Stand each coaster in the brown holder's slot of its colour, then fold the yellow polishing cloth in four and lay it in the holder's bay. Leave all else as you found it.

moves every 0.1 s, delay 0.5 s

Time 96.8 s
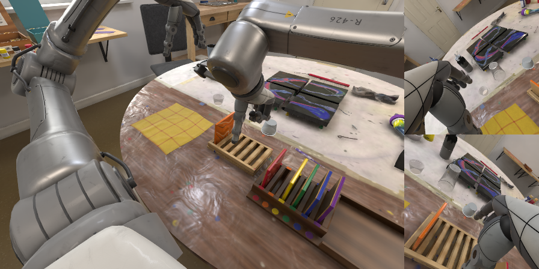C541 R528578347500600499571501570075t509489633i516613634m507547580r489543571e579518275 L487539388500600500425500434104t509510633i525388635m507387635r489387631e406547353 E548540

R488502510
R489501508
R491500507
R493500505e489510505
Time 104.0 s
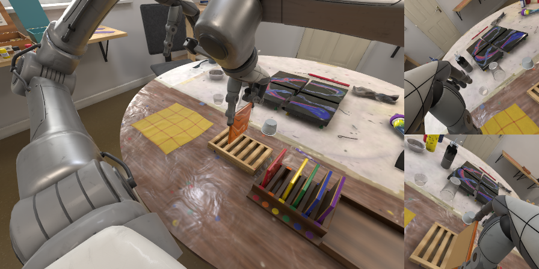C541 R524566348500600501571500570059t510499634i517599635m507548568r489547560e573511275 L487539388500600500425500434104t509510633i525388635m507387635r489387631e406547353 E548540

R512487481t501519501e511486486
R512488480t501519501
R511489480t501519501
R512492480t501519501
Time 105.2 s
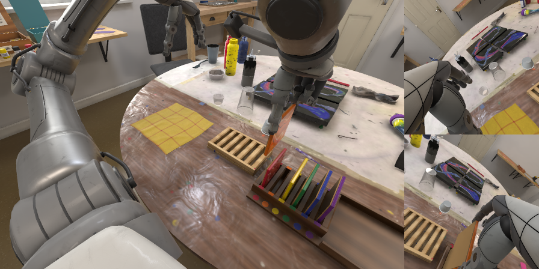C541 R540554326500600500571500570059t510499634i516599635m507548568r489547560e592499258 L487539388500600500425500434104t509510633i525388635m507387635r489387631e406547353 E548540

R502521498t501520501
R500520499t501520501
R500517499t501519501
R500515499t501519501
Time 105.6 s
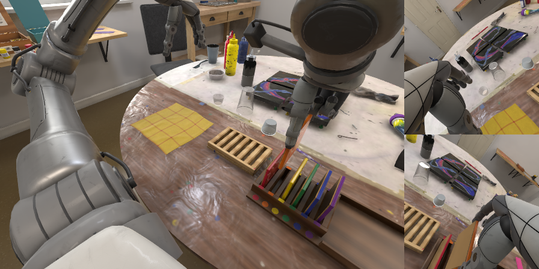C541 R548556316500600501571500570059t510499634i516599635m507548568r489547560e602500251 L490540386500600500425500434104t509510633i525388635m507387635r489387631e408548351 E548540

R500513498t501520501
R499511498t501520501
R500509499t501519501
R500507499t501519501
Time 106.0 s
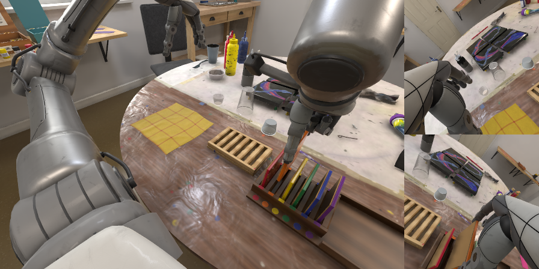C541 R546565317500600500571500570059t510499634i516599635m507548568r489547560e601503253 L487539388500600500425500434104t509510633i525388635m507387635r489387631e405547353 E548540

R500505498t501520501
R500503498t501520501
Rt501519501
Rt501519501
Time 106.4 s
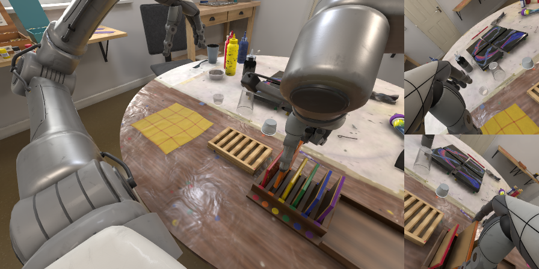C541 R549571316500600500571500570059t510499634i516599635m507548568r489547560e604507253 L490540386500600500425500434104t509510633i525388635m507387635r489387631e408548351 E548540

Rt501520501
Rt501520501
R499499499t501519501
R499499500t501519501
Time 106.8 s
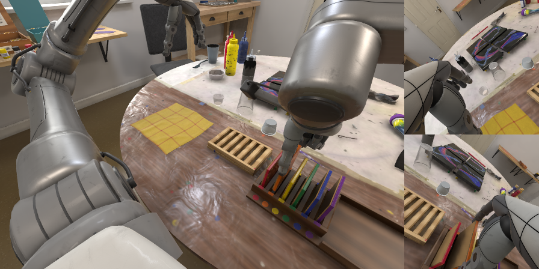C541 R549573316500600500571500570059t510499634i516599635m507548568r489547560e605508254 L490540386500600500425500434104t509510633i525388635m507387635r489387631e408548351 E548540

R499499500t501520501
R499500499t501520501
R500502499t501519501
R500503499t501519501
R500503499t501520501
R500504498t501520501
R500504498t501520501
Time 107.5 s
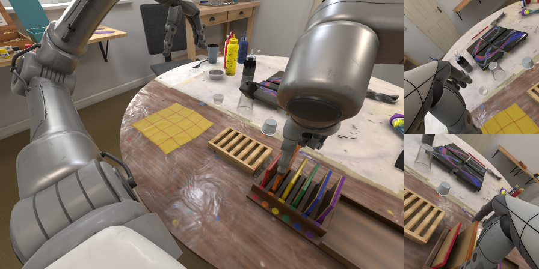C541 R549573316500600500571500570059t510499634i516599635m507548568r489547560e604508254 L490540386500600500425500434104t509510633i525388635m507387635r489387631e408548351 E548540

R500505498t501519501
R499505499t500519501
R499504499t500520501
R500504499t500520501
